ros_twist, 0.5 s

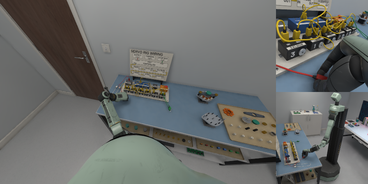R 678 55 22, 35 -8 -93, 11 -98 13, 1, tips 20 40 148, 21 69 151, 8 53 86, -13 49 76. Base. Head -8 50. Camera 106 -10 778, 64 -9 -76, -13 -99 0

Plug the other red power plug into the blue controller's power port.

twist: {linear: {x: -0.002, y: -0.007, z: -0.002}, angular: {x: -0.31, y: 1.01, z: 0.74}}
gripper: {position: 0.000}
thumb: {thumb_x: 0.000, thumb_y: 0.000, thumb_z: 0.000}
index: {index_x: 0.000, index_y: 0.000, index_z: 0.000}
middle: {middle_x: 0.000, middle_y: 0.000, middle_z: 0.000}
ring: {ring_x: 0.000, ring_y: 0.000, ring_z: 0.000}
cmd_vel: {linear: {x: 0.000, y: 0.000}, angular: {z: 0.000}}
head: {pan: 0.00, tilt: 0.00}
